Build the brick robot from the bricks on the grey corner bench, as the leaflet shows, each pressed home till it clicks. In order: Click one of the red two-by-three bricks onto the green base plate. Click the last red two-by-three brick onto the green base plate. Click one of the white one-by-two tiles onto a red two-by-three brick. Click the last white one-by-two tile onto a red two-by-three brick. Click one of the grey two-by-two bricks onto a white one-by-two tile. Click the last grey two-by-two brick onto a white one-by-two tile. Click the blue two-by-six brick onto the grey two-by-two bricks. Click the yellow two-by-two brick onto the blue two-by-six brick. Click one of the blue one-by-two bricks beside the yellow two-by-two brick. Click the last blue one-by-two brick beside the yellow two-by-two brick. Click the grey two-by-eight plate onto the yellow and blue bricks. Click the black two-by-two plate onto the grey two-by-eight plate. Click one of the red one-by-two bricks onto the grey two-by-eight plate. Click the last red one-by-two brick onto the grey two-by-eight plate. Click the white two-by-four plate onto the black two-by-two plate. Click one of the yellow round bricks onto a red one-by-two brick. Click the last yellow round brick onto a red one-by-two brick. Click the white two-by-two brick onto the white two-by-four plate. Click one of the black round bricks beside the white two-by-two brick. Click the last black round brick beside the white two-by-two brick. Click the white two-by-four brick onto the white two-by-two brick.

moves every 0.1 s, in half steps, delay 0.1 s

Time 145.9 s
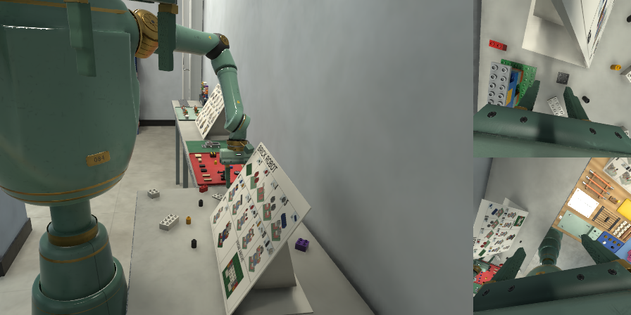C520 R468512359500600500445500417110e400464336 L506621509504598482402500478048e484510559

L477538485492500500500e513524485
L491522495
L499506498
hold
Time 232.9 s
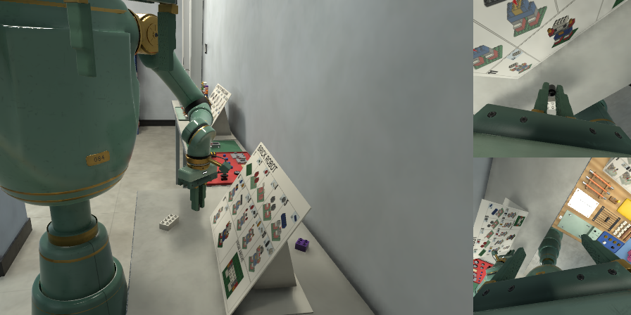C520 R468512359500600500445500417110e400464336 L480615471499600500434500425014e472554543

L540468602501532502500
L550472598500532500500
L557472594500532500500
L568472587500534500500
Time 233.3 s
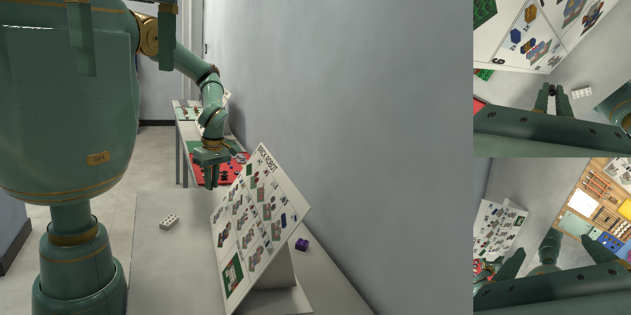C520 R468512359500600500445500417110e400464336 L490609492499600501418499443014e478527558

L576472581500534500500
L583470573500532500500
L589470564500532500500
L596472556500530500500
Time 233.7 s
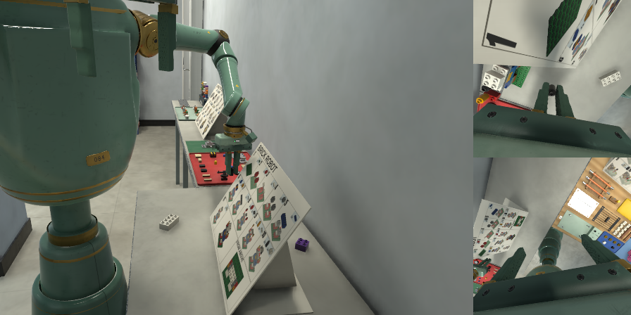C520 R468512359500600500445500417110e400464336 L507603507498600501407499464014e485502558

L598474548501528498500
L600482536501526498500
L593496526501524498500
L564522517500516500500
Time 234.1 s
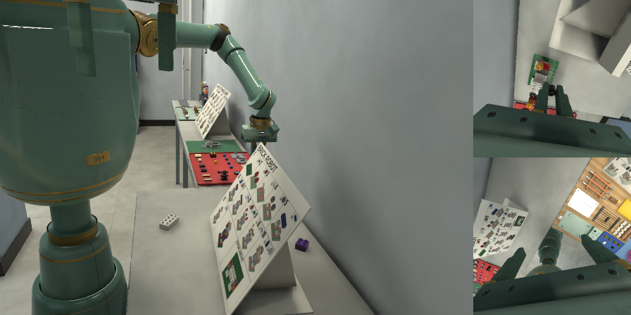C520 R468512359500600500445500417110e400464336 L526599515499600501402499480014e485502558

L533542508502508499500
L510550501502504499500
L501546496
L497534497
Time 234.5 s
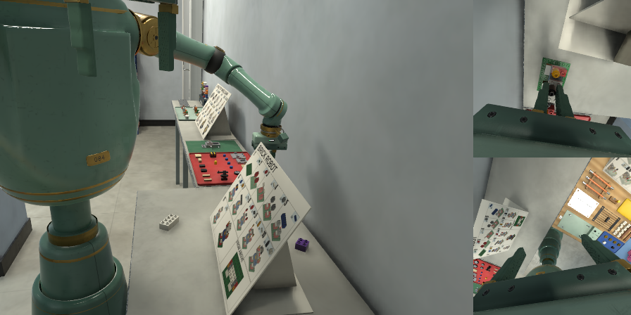C520 R468512359500600500445500417110e400464336 L532608517498600501401499486014e482520558

L496520499
hold
hold
hold
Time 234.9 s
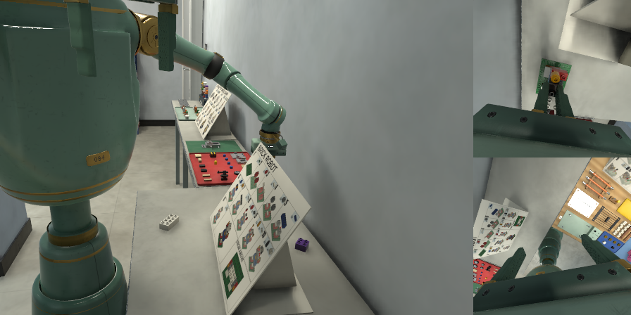C520 R468512359500600500445500417110e400464336 L532611516499600501401499486014e481525557

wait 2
L499502502
L498504506
L496504505
L498502506
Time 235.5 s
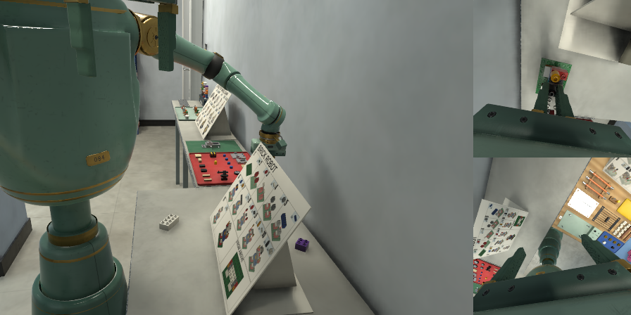C520 R468512359500600500445500417110e400464336 L532612517499600501401499486014e481525557

L501502504
L501504502
L498504499
L494502500
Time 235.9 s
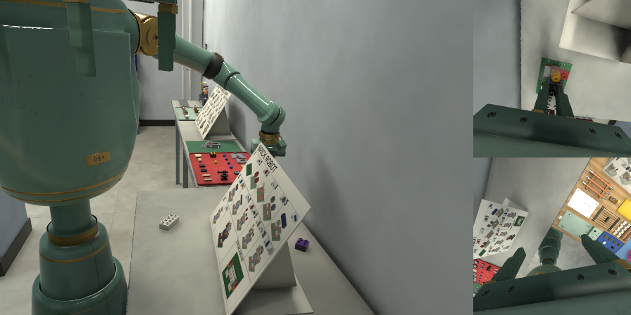C520 R468512359500600500445500417110e400464336 L532612517499600502401499486014e481525557

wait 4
L498502499
hold
hold
L498506499
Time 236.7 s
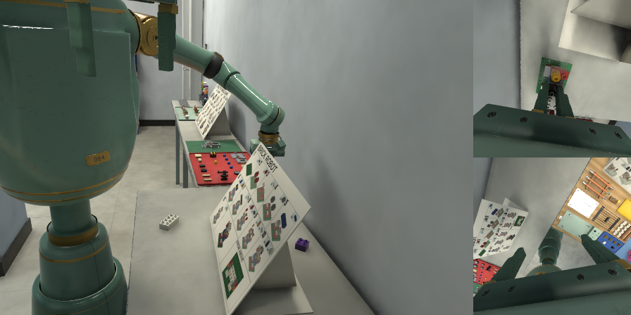C520 R468512359500600500445500417110e400464336 L531612517499600502401499486014e481525557

L500510500
L500510500
L500508500
hold
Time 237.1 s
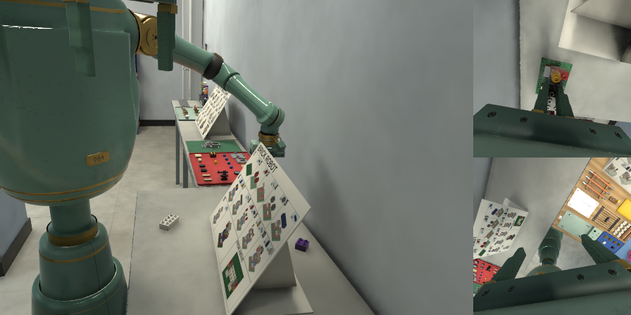C520 R468512359500600500445500417110e400464336 L531613517499600502401499486014e481526557

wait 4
L500504500
L500500500500500500517
hold
hold
